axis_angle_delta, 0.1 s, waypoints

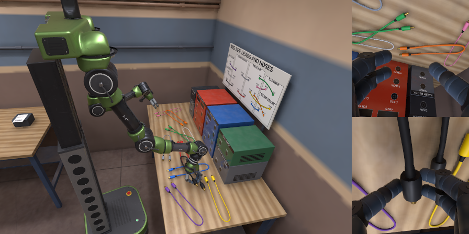R 500 -355 68, 13 -22 -97, 99 -3 14, 19, tips 0 -17 144, 12 19 146, -12 19 146. L 489 299 272, 47 0 -88, 0 100 0, 45, tips 0 32 146, 12 -31 146, -12 -31 146. Base. Camera 28 -953 1061, 39 73 -56, 90 -44 4

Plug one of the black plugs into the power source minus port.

right position: 0.5 1.8 2.6; rotation: -0.06 0.00 1.00 8.9; gripper: 0.4; thumb: 0.0 2.5 -1.2; index: 0.0 -2.1 -0.9; middle: 0.0 -2.2 -0.9
left position: 0.1 0.0 0.0; gripper: 4.6; thumb: 0.0 0.0 0.0; index: 0.0 -0.1 0.1; middle: 0.0 -0.1 0.1
base: 0.0 0.0 0.0
